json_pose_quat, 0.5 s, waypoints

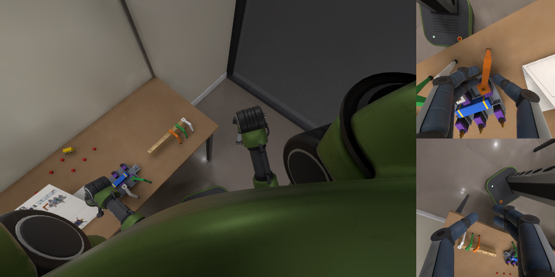R 316 -247 319, -13 2 -99, -88 45 12, 25, tips 0 -22 146, 12 21 147, -12 21 147. L 264 431 94, -11 -4 -99, 1 100 -4, 23, tips 0 21 146, 12 -19 147, -12 -19 147. Base. Camera 86 -18 1006, 36 -12 -93, -32 -95 0
{"right": {"position": [0.316, -0.247, 0.319], "rotation": [0.049, 0.523, -0.850, -0.042], "gripper": 0.025, "thumb": [0.000, -0.022, 0.146], "index": [0.012, 0.021, 0.147], "middle": [-0.012, 0.021, 0.147]}, "left": {"position": [0.264, 0.431, 0.094], "rotation": [0.056, -0.007, -0.998, 0.021], "gripper": 0.023, "thumb": [0.000, 0.021, 0.146], "index": [0.012, -0.019, 0.147], "middle": [-0.012, -0.019, 0.147]}, "base": [0.000, 0.000, 0.000]}

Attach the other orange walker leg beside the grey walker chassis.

{"right": {"thumb": [0.000, -0.022, 0.145], "index": [0.012, 0.020, 0.147]}, "left": {"position": [0.291, 0.394, 0.149], "rotation": [0.048, 0.023, -0.998, 0.027], "gripper": 0.025, "thumb": [0.000, 0.022, 0.146], "middle": [-0.012, -0.021, 0.147]}}
